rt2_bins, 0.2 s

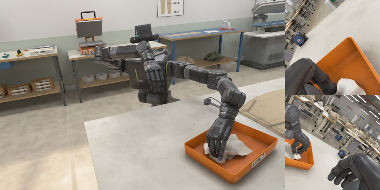R 530 258 1052, 25 27 -93, 76 54 36, 36, tips 15 21 124, 21 72 126, 4 73 125, -13 74 121, -28 75 109. L 685 534 871, 14 7 -99, -91 39 -10, 1, tips 13 -35 124, 21 -49 125, 4 -52 126, -12 -47 122, -28 -88 110. Camera 1380 584 1407, -83 -41 -39, -42 91 -6

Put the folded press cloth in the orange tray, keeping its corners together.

0 128 128 128 128 128 128 158 128 128 128 128 128 128 128 128 128 128 128 128 128 128 128 118 134 129 127 133 125 255 128 128 128 128 128 128 128 128 128 128 128 128 128 128 128
